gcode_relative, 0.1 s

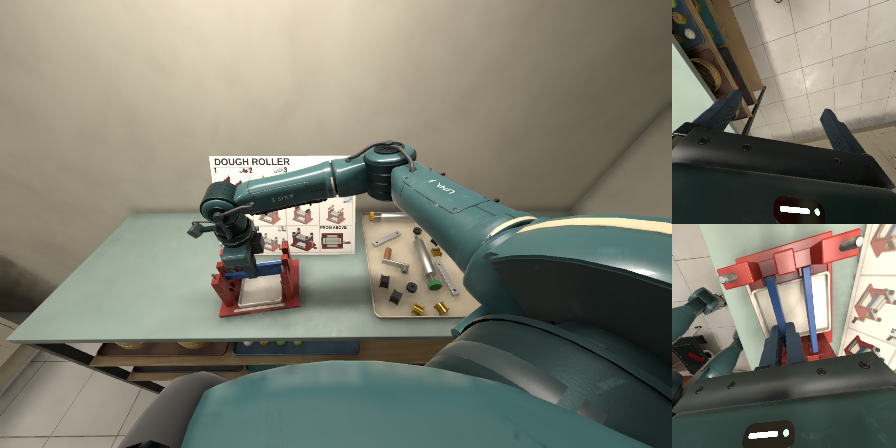R 477 -33 107, 0 0 -100, 92 -39 0, 8. L 275 419 253, 0 0 -100, -50 87 0, 110. Base. Head -31 43. Camera 100 -43 563, 62 -38 -69, -52 -86 0

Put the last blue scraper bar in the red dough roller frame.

T1 G91 G1 X-1.1 Y0.2 Z-0.1 A0.0 B0.0 C0.0 S0.0
